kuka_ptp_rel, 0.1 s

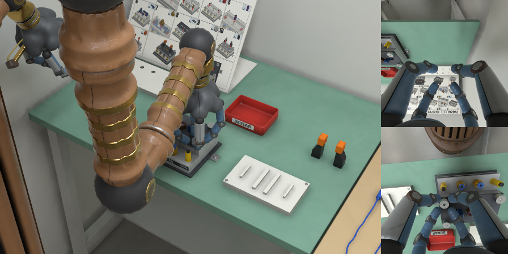R joints -15 -1 -8 102 0 -102 -26, 495 -65 86, 0 0 -100, 66 75 0, 31, tips 0 -25 179, 25 0 179, 0 26 179, -25 -1 179. L joints 9 -37 3 144 3 -79 -48, 380 304 221, 46 7 -88, -72 61 -33, 50, tips 0 35 179, 35 0 179, 0 -35 179, -34 0 179. Torso joints 645. Base. Camera -348 -800 1102, 56 50 -66, 67 -74 0

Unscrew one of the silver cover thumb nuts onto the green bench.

R: PTP_REL {A1 0.09, A2 -0.11, A3 -0.07, A4 0.06, A5 -0.23, A6 0.09, A7 10.57}
R: GRIP(31.2)
L: GRIP(49.1)
